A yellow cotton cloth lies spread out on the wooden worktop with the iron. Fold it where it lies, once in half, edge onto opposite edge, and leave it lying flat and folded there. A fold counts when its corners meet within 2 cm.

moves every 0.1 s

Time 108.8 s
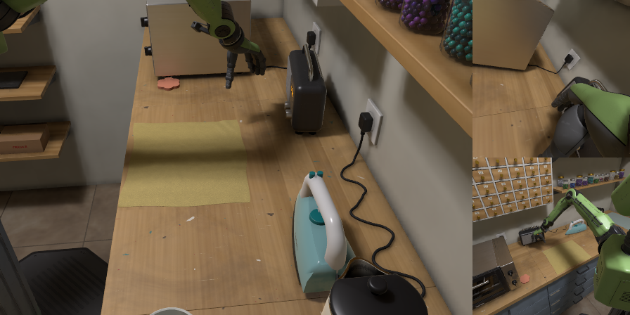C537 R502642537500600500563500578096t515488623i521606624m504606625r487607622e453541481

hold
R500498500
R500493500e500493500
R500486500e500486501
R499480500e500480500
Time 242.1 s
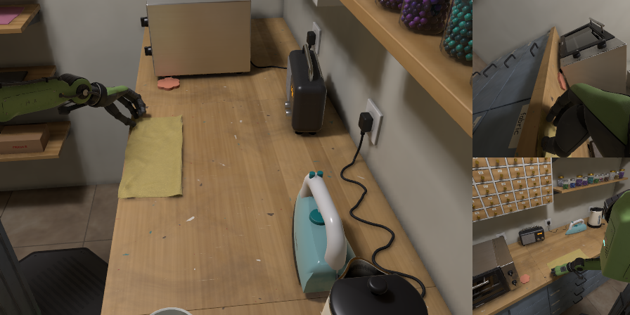C537 R424670528555584503513488598026t514527623i521569626m504569625r488570622e356608447

Rt504491502
hold
R499503499500501502500
R499500500498503506500
R500497500497506510500
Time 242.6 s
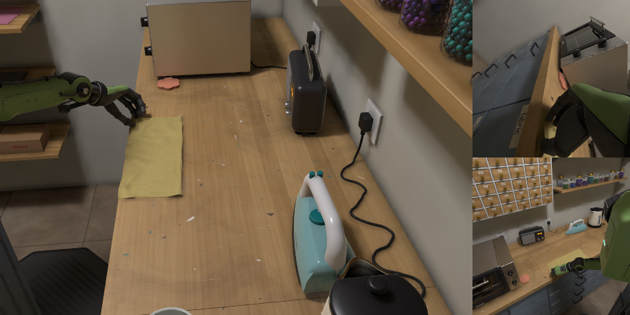C537 R424670528552585501515489598031t514523625i521569626m504569625r488570622e356608448

R500493502497509513500t504494501
R500489503498511514500t503498500
R500489502499512513500t499504499
R501492501500512512500t497506499
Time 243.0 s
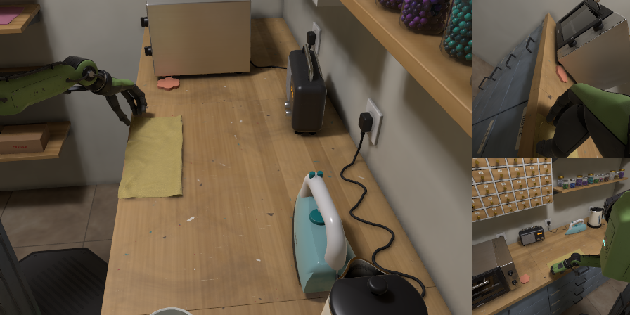C537 R423667528534594492530497595034t518519625i521569626m504569625r488570622e359610450

R502494501500512511500
R502495500499511510500t498503500
R502495500500510508500
R502497500501510507500
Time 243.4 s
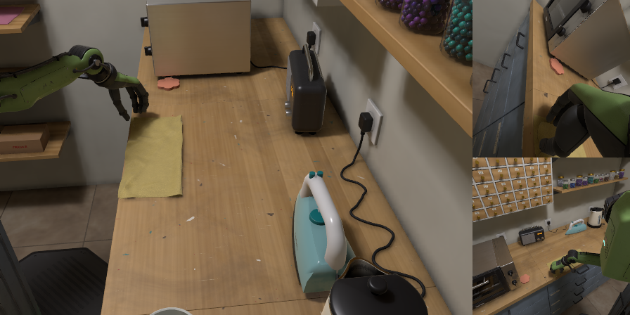C537 R423664528518598488546503589029t515524625i521569626m504569625r488570622e363611453

R502498500502510506500
R502498500502510506500
R502498500502510506500
R502498500502511506500
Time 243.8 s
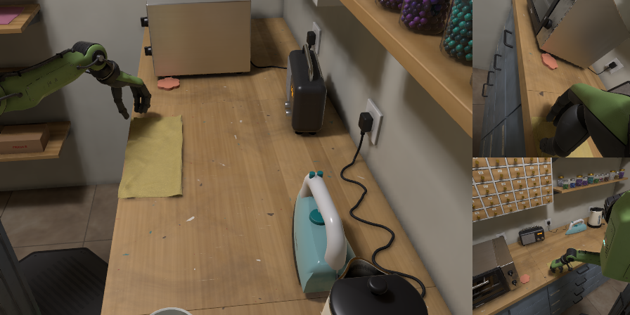C537 R424664528507599488559505581029t515525625i521569626m504569625r488570622e366612454

R503497500502511506500
R504497500502512506500
R505498500502513506500
R505499500502513506500
